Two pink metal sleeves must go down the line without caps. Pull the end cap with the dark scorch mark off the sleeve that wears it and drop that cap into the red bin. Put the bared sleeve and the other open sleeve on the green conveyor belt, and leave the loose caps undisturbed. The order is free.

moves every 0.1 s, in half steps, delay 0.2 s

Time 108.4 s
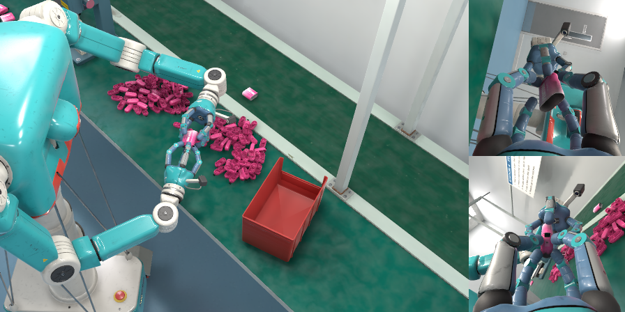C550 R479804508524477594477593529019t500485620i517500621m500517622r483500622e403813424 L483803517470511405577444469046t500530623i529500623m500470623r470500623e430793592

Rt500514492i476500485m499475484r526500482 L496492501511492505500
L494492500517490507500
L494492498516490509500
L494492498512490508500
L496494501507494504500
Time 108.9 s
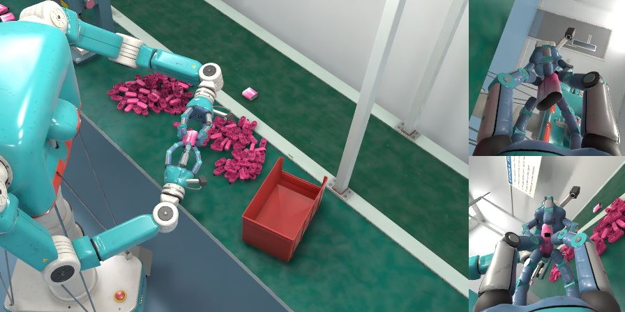C550 R479804508524477594477593529019t500485620i517500621m500517622r483500622e403813424 L482802517475520405581451469046t500530623i529500623m500470623r470500623e429792596

hold
Rt500513493m499475484 L500496500
Rm499475484
Rm499475484
Rm499475484 Lt500496500i495500500m500505500r505500500
Rm499475484
Rm498475484 Lt500496500i495500500m500505500r505500500
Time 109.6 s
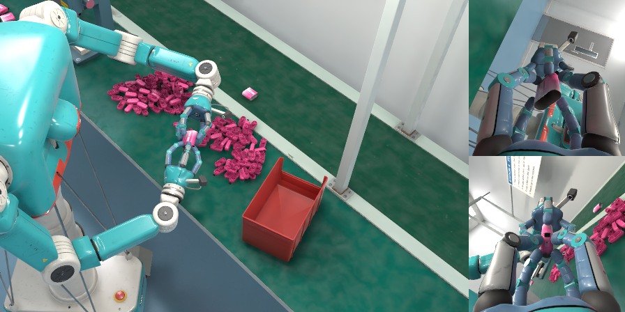C550 R479804508524477594477593529019t500485621i517500621m500517622r483500622e403813424 L482802517478523405584455470046t500530623i529500623m500470623r470500623e428791599

Rm498475484 Lt500496500i495500500m500506500r505500500
Rm498475484 Lt500496500i495500500m500501500r505500500
Rm498475484 Lt500501500i495500500r505500500
Rm498475484 Lt500501500i495500500m500500499r505500500
Rm498475484 Li495500500r505500500
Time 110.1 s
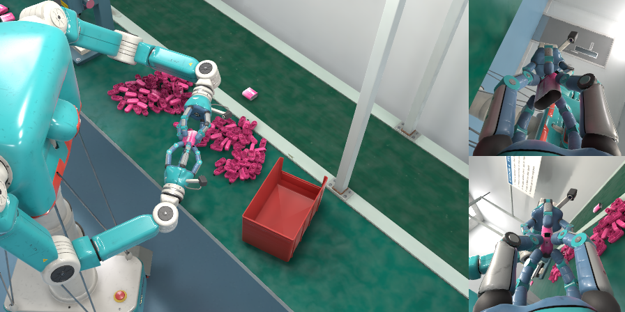C550 R479804508524477594477593529019t500485621i517500621m500517622r483500622e403813424 L482802517478523405584455470037t500525623i522500623m500474624r478500623e428791599

Rm498475484 Li495500500r505500500
Rm498475484 Li495500500r506500500
Ri476499485m498475484r526499481 Li495500500r506500500
Ri476499485m498475484r526499481 Li495500500r506500500
R497498497i476499485m498475484r526499481 Li494500500r501500499
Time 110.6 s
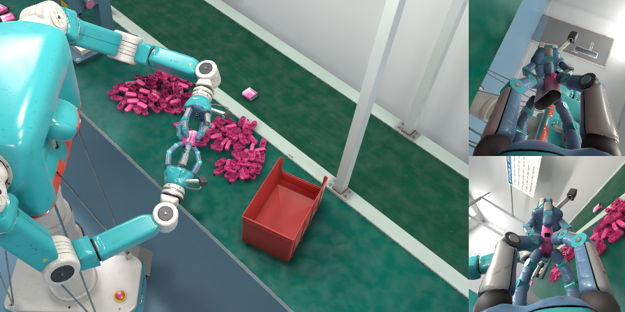C550 R479804508524477594477593529019t500485621i517500621m500517622r483500622e403813424 L482802517478523405584455470039t500526623i515500623m500474623r484500624e428791599

R496498491i476499485m498475484r526499481 Lt500493498i490500495m500510497r511500495
R495500486i476499485m498475484r526499481 Lt500481491i475500482m500527487r527500482
R495500486i476499485m498475484r526499481 Lt500477489i470500476m500532482r532500476
R497500487498496499500t500516491i473499482m498472481r530499478 Lt500476487i468500473m500534479r535500472
R499500487492486500500t500519489i470499478m498469477r532499474 Lt500475485i466500470m500537475r537500468
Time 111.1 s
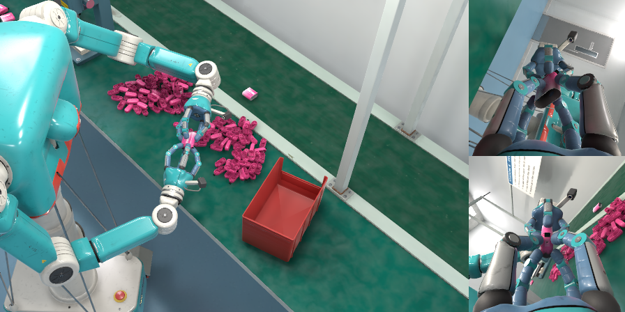C550 R479805507524477594477593529019t500485621i517500622m500517622r483500622e402813423 L482802516478523405584455469034t500523622i512500623m500476623r486500624e428791598

R501498488486478498500t500521486i467499474m498466473r535499470 Lt500472482i464500465m500539471r539500464
R499500487484476498500i467499474m498466472r535499469 Lt500473483i464500466
R499500489488480499500m498466472r535499469 Lm500540471
Ri467499475m498466472r535499469 Lt500474484m500540470
R494502490502502501500t500520487i467499475m498466472r535499469
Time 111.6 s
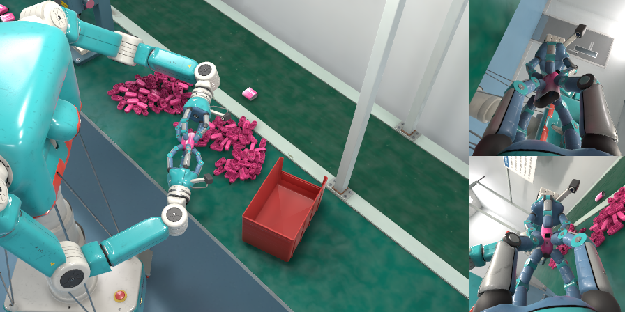C550 R479804506510485598475595517018t500485620i516500621m500517622r483500622e410810419 L481802515478523405584455470033t500522622i511500623m500475623r486500623e427791598

R492504492510516503500i467499475m498466471
R490504491514526502500i467499475m498466471
R490504491516530502500i467499475m498466472
R494504490517530505500t499518489i467499474m498466472
R495504488517530505500m498466472
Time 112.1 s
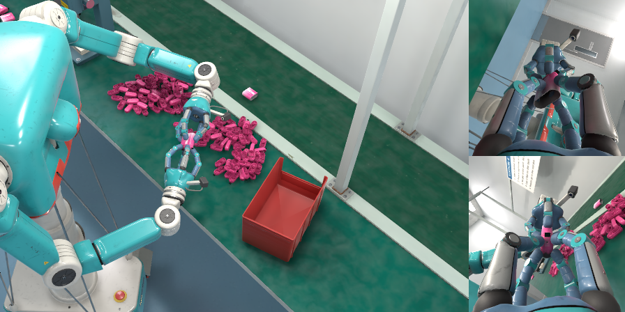C550 R478805506522477595477593528018t500486620i516500622m500517622r483500622e404812421 L481802515478523405584455470033t500522622i511500623m500476623r486500623e427791598

R497502487514526504500i466499472m498466472 Li464499467m500539472
Rt500520485i466500470r534500472
R498500491498498499500t500514489i470500474
R501500488492486498500t500509493i480500483
R501500488488480497500
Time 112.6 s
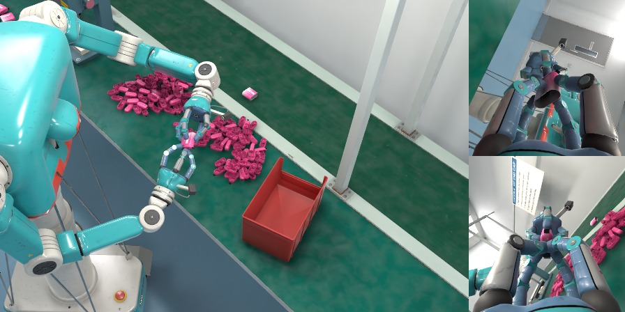C550 R478805506540468586481589542008t500495615i505500615m500516622r483500622e391815430 L481802515478523405584455469033t500523622i511500623m500476622r486500623e428791598

R501500490486478498500e549492449
R501500490488482499500e541492457
R499500489492490498500e518496478
hold
Li464499467m500540470r539499464
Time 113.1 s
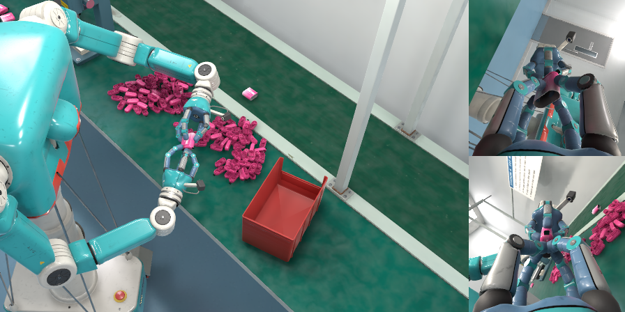C550 R479805506526476594477592530008t500495614i505500615m500516622r483500622e401813422 L481802515478523405584455470033t500522622i511500623m500476623r486500623e427791598

hold
R498502491t500507496i484500488m500469476r531500476
R497500495t500495503i498500499m500484489r517500489
R497500497t500482508i517500507m500504499r497500499 Li465499468r539499464
Rt500477508i524500508m500512501r489500501
Rt500480507m500513501r487500502
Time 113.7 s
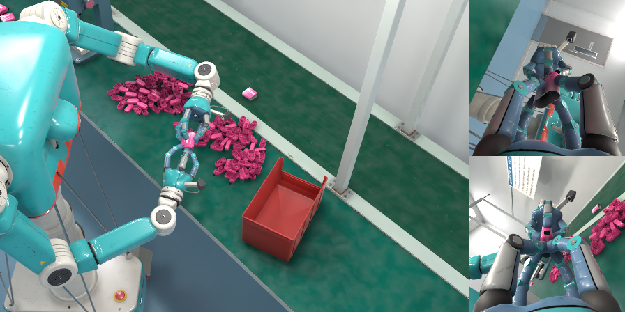C550 R479805506525476594477593530010t500494615i505500615m500517622r482500622e401813422 L481802516478523405584455470033t500522622i511500623m500476623r486500623e427791598

R500496500500498500500m500511502r489500502 Lt500478488i470499476m500534478r534499472
R501494504t500497501m500505501r495500501 Lt500481491i474499481m500530482r531499477
R501494511r499500500 Li473499481r531499477
R501494513 Li473499481r531499477
R501492513m500499500 Li473498481r531499477
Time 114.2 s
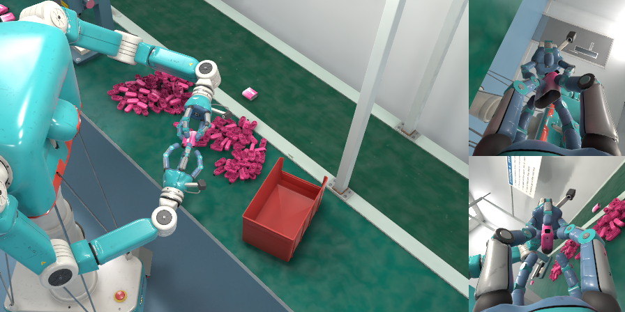C550 R479805506524476594477593529045t500471623i528500623m500529623r471500623e402813422 L482802517478523405584455470034t500523622i512500623m500476622r487500623e428791599

R501494511 Li473498480r531499477
Li473498481r531499477
Li473498481r531499477
Li473498481r531499477
R498496499 Li473498481r531499477
Rt500505500i496500500m500495500r505500500 Li473498481r531499477
R499498498 Li473498481r531499477
Rt500509500i492500500m500492500r508500500 Li473498481r531499477
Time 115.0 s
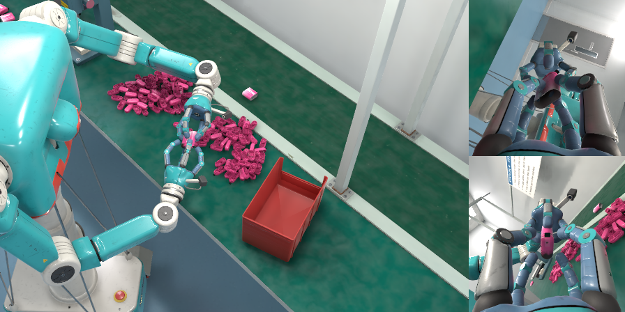C550 R479804508524476594477593529044t500471623i529500623m500528623r471500623e403813423 L482802517478523405584455470034t500523622i512500623m500476622r487500623e428791599

Rt500512500i489500500m500488500r512500500 Li474498481r531499477
Ri489500500m500489500r512500500 Li474498481r531499477
Rt500503500i495500500m500495500r505500500 Li474498481r531499477
Rt500507496i492500496m500490495r509500495 Li474498481r531499477
Rt500519489i476500486m500474484r525500485 Li474498481r531499477
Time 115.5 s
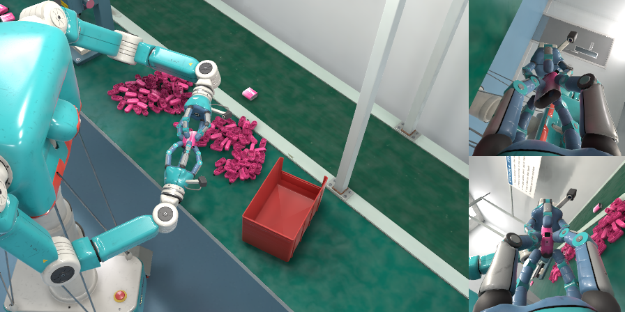C550 R479805508524476594477593529025t500482624i520500624m500520624r480500624e403813423 L482802517478523405584455470034t500523622i512500623m500476622r487500623e428791599

Rt500528481i465500473m500463471r536500472 Li474498481r531499477
Rt500529479i463500470m500461467r538500468 Li474498481m501530482r531499477
Rm500461467r538500468 Li474498481r531499477
Li474498481r531498477
Li474498481r531498476
Li474498482m501531482r531498477
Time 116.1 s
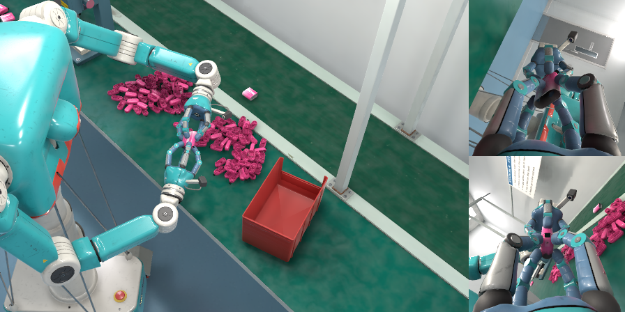C550 R479804508524476594477593529020t500485622i517500622m500518623r482500623e403813423 L482802517478523405584455470034t500523622i512500623m500476622r487500623e428791599

Li474498482m501531482r531498477
Li474498482m501531482r531498477
Li474498482m501531482r531498477
R497498495 Li474498482m501531482r531498477
R495500488 Li474498482m501531482r531498477
R496500484 Lt500479489i472498480m501532480r532498475
R496502484 Lt500476487i469498476m501535476r535499470
R496502482 Lt500473484i466499471m501538472r538499466
R496502482 Lt500472483i465499469m501539470r539499463
R497502481 Li465499470m501539471r539499464
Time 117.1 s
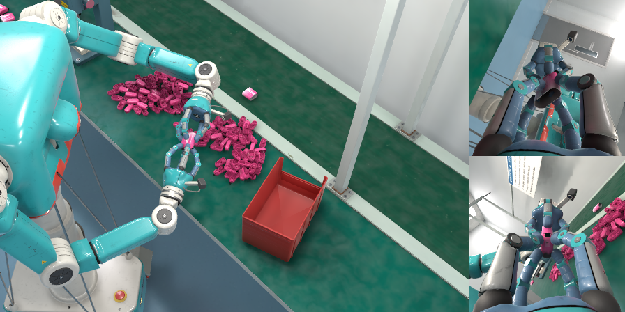C550 R478805507524476594477593529019t500485622i516500622m500517623r484500622e402813422 L481802516478523405584455469033t500523622i512500623m500476622r487500623e428791598

R497502481t500526482 Li465499470m501539471r539499464
Li465499470m501539471r539499464
Li465499470m501539471r539499464
Li465499470m501539471r539499464
Li465499470m501539471r539499464
R498504485502500501500 Li465499470m501539471r539499463
R498504485507496498500 Li465499470m501539471r539499463
R498504485514492495500 Li465499470m501539471r539499463
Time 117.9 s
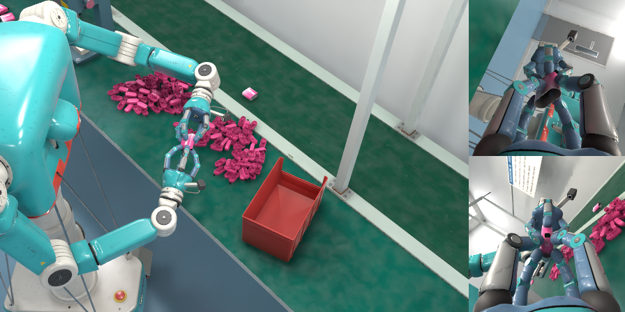C550 R478805506524476594477593529018t500486622i516500622m500517623r484500623e402813421 L481802515477523405584455469033t500523622i511500623m500476622r487500623e428791598

R498504485511494497500 Li464500466m500538473r538500465
R498502485502500499500t500524484i465501470m499462467r537501467
R496500484486506505500
R496500484477512508500
R496500484481512507500t500525482m500462468r537500468
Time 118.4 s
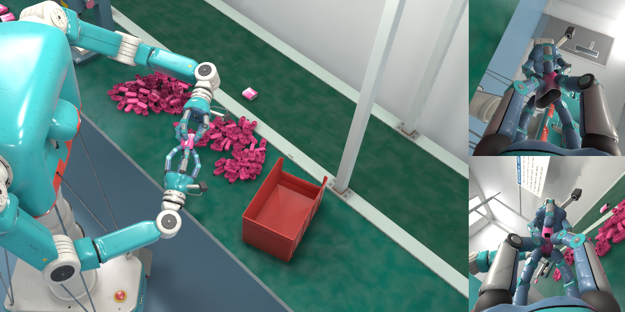C550 R478805505520470593478591534017t500487621i516500622m500517623r483500623e403813424 L481802515477523405584455469033t500523622i511500623m500476622r487500623e428791598

R496502482488508505500
R498504483
R500506484
R500508484503498490500
R500508484507498481500
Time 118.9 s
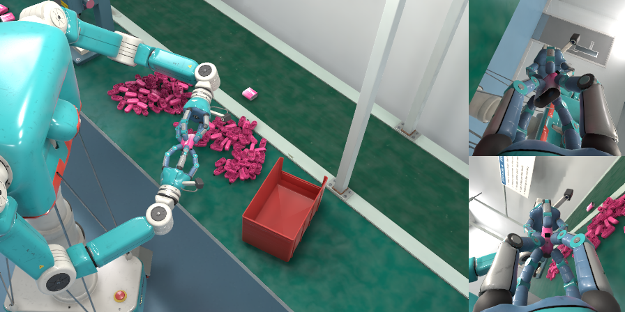C550 R478804505528483595476594524017t500487621i516500623m500517623r484500623e401814418 L481802515477523405584455469033t500523622i512500623m500476622r487500623e428791598

R500508484503500480500
R498506485498502483500
R498504483497504489500
R498504485497502497500
R498506485501498513500
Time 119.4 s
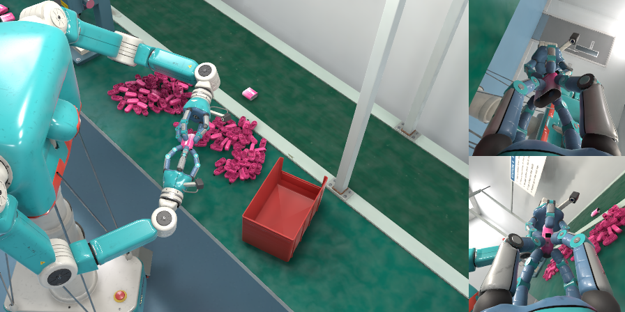C550 R478805505523475594488595528016t500488621i516500623m500517623r483500623e401813422 L481802515477523405583454469033t500523622i511500623m500476622r487500623e428791598

R496506484503494526500
R496506484506492533500
R496504484506490533500
R496504484502494521500
hold
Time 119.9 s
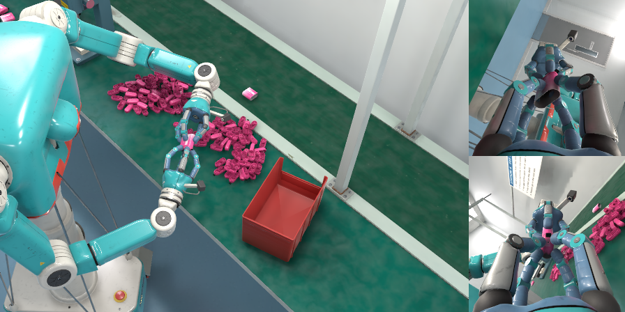C550 R478805505525476594474591531016t500489620i516500622m500518623r484500623e401813421 L481802515478523405584455469033t500523622i511500623m500476623r487500623e428791598

R495506486495502488500 L507492514501498498500
R495506486492504475500 Li467500468m500539472r541500463
R495508486495502482500
R495506488t500507495i467500472r538500466
Rt500492510i489500492m500463469r537500468 Lt500475484i469500471m500538472r543500461
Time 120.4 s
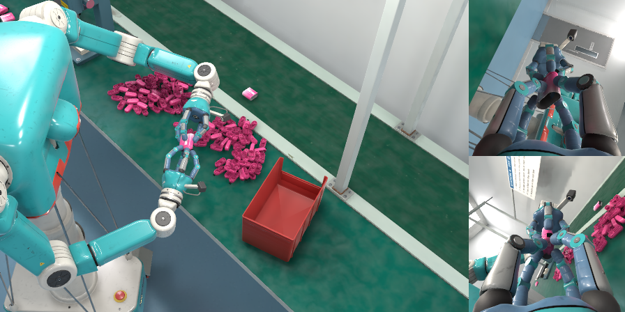C550 R478805505525476594474592531002t500501612i514500621m500517623r483500624e401813421 L481802515478523405584455469031t500521621i508500621m500476622r483500625e427791598

Rt500487514i496500499m500465472r535500471
Rt500472521i522500512m500501500r500500499
Rt500462520i528500509m500510500r490500499
Rt500465517i525500506m500513499r487500498
R498498493t500479507i515500502m500511500r489500500 Lt500477486i472500475m499535476r541500464
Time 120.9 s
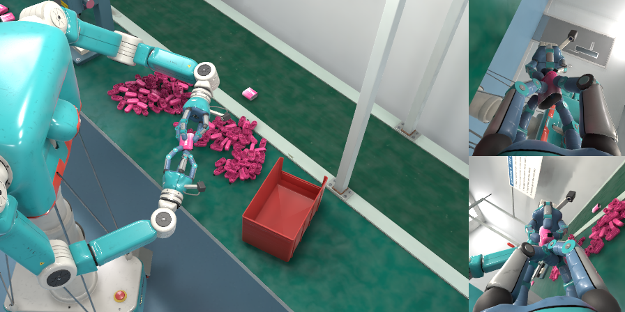C550 R478805504525476594477592530000t500508607i501500617m500517623r483500624e401813421 L481802515478524405584455469030t500521621i507500621m500477622r483500625e427791598

Rt500490502m500505500r495500500 Lt500483491i478500484m499528484r535500474
Rt500497499 Lm499528484
Rt500499499m500499500r501500500 Lt500482491m499528484r536500472
Lm498528484
Rt500497500i503500500m500502500r498500500 Li478500484m498528484
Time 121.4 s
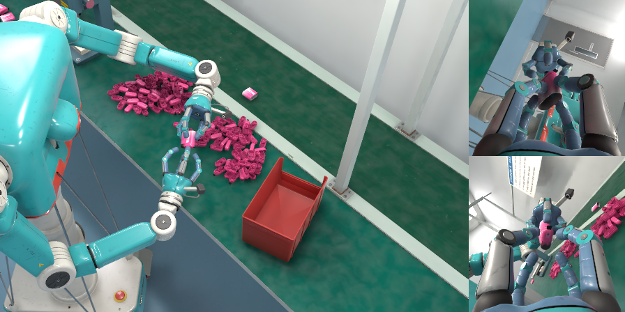C550 R478806503524476594477593529042t500473624i526500623m500528623r472500623e401814420 L482802517479524405584455470031t500522621i508500621m500477622r483500625e428791599

Rt500497500 Lm498528484
Lm498528484
Li479500484m498528484
Lm498528484
R500494508 Li479500485m498528485
R502492515 Lm497528485
R504492518 Lm497528485
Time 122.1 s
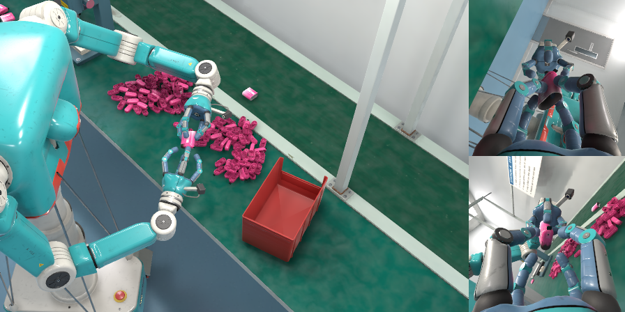C550 R478806503524476594477593529046t500470623i529500623m500529623r471500623e401814420 L482802517479524405584455470031t500522621i508500621m500477622r483500625e428791599

R502494515 Lm497528485
Lm497528484
R499496504 Lm497528484
Lm497528484
Lm497528484r537500471
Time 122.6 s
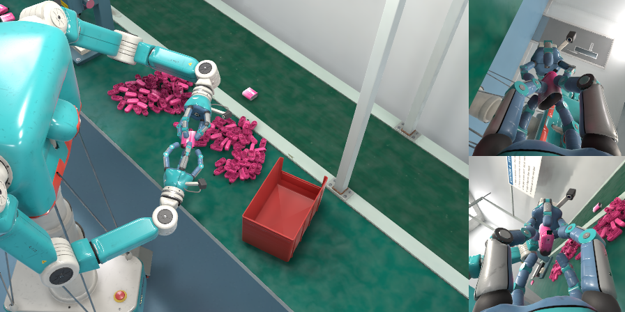C550 R479805507524476594477593529046t500470623i529500623m500529623r471500623e402813423 L482802517479523405584455470031t500522621i508500621m500477622r483500625e428791599

R498494499 L500496500500502500500m496528484
R498484501 L500492500497508497500m496528484
R497474505 L501486498493514494500m496528484
R496470507 L501480498489520493500i479501486m496528485
R495474505 L501478498489524493500i480501486m496528485r537501471
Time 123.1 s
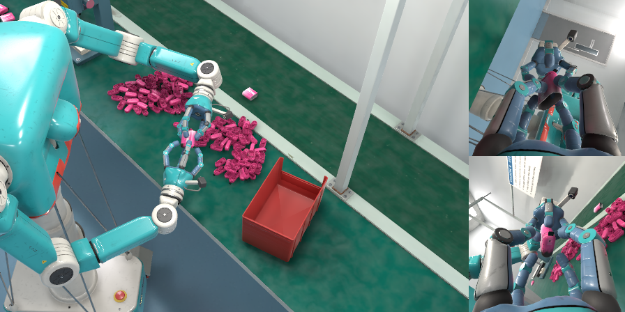C550 R479803507524476594477593529046t500470623i529500623m500529623r471500623e403813422 L482801517475522406582453467031t500522621i508500621m500477622r483500625e429790598

R495482503 L501480498491520494500i480501486m496528485
L501484498493514494500i480501486m496528485
L500490500495508497500i480501486m496528484r537501470
Li480501486m496528484r537501470
L498496499i480501487m496528485r537501470
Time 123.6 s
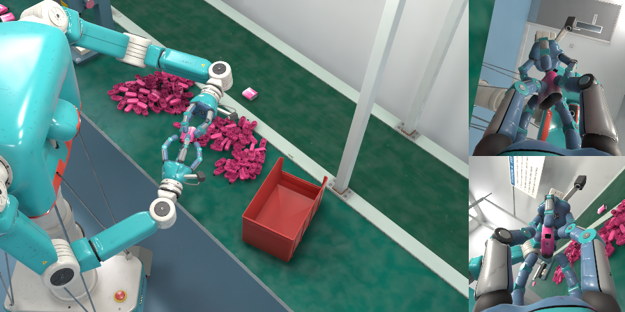C550 R478799508524476594477593529046t500470623i529500623m500529623r471500623e403813422 L482797516461517409573446458031t500522621i508500621m500477622r483500625e435788592

Rt500504500i495500500m500496500r503500500 Li480501487m496528485r537501470
Rt500512500i488500500m500488500r511500500 Li480501487m496528485r537501470
Rt500512500i488500500 Li480501486m496528484
Rt500512500i487500500m500488500r511500500 Li480501486m496528484r537501469
Rt500505500i494500500m500495500r507500500 Li480501486m496528484r538501469
Rt500506497i491500496m500492496r508500497 Li480501487m496528485
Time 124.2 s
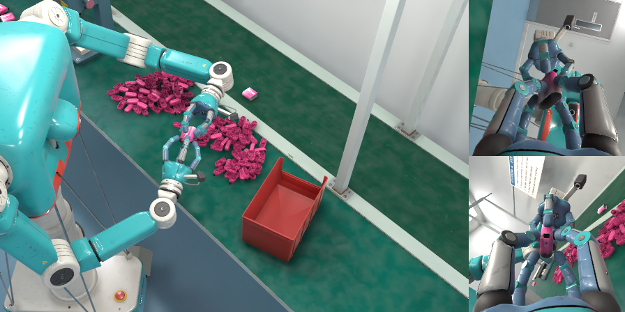C550 R478799508524476594477593529029t500479623i521500624m500522623r478500623e403813422 L482797516460516410573445458031t500522621i508500621m500477622r483500625e436788592

Rt500517490i475500484m500476485r524500486 Lt499481490i481501487m495528484r538501469
Rt500527481i464500470m500464472r536500472 Li481501487m495528485r538501469
Rt500529479i462500467m500462469r538500468 Li481501487m495528485r538501469
Rr537500470 Li481501488m495528485r538501469
Rt500523485i467500475m500467476r532500477 Li481501488m495527485r538501469
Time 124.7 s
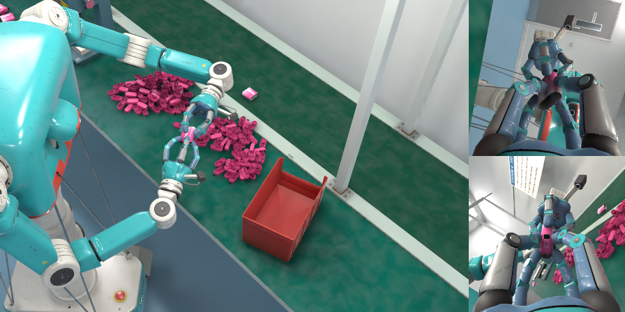C550 R478799508524476594477593529021t500483623i517500623m500518622r482500623e403813422 L482797516460516410572445458031t500522621i508500621m500477622r483500625e436788592

Lt499481490i481501487m495527484r538501468
Lt499481490i481501487m495527484r538501468
Lt499481490i481501487m495528484r538501468
Lt499481490i481501487m495527485r538501468
Lt499481490i481501488m495527485r538501468
Lt499481490i481501488m495527485r538501468
Lt499486493i486501491m498521490r531501478
Lt500495498i495500497m499508497r512500494
Lt500501500i501500500m500499500r499500500
Lt500502500i502500500m500498500r498500500
Lt500503500i503500500m500497500r498500500
Lt500504500i504500500m500497500r497500499
Lt500510501i519500501m500490500r484500498
Lt500507501i519500501r487500498
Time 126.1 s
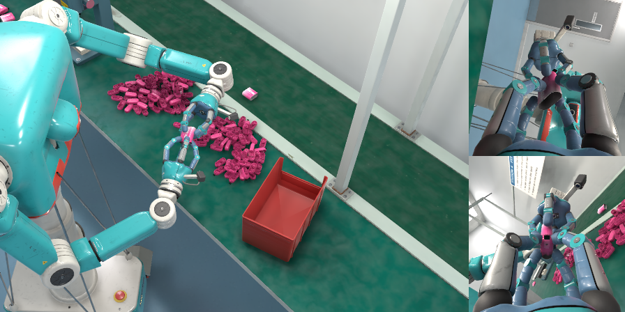C550 R478799508524476594477593529021t500484622i517500623m500518622r482500622e403813422 L482797516460516410573445458038t500525622i511500621m500473622r480500625e436788592

Lt500503501i516500501m500495501r491500499
Li509500501m500501501
hold
hold
Lt500501500
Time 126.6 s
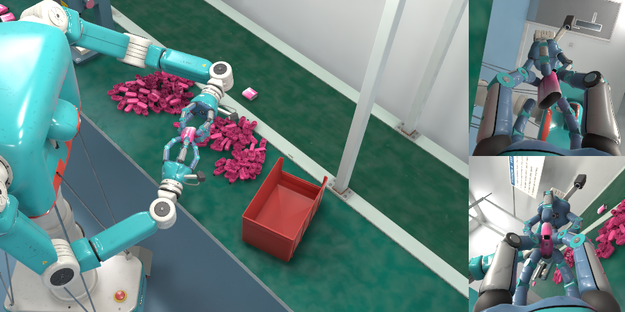C550 R478799508524476594477593529021t500484622i517500623m500518622r482500622e403813422 L482797516460516410573445458051t500531623i530500623m500466623r468500623e436788592

L498496499502496507500
L498496501503492513500
L497496503503488519500
L497496503503484526500
L496496501504482530500e474516512
L496496501504480530500
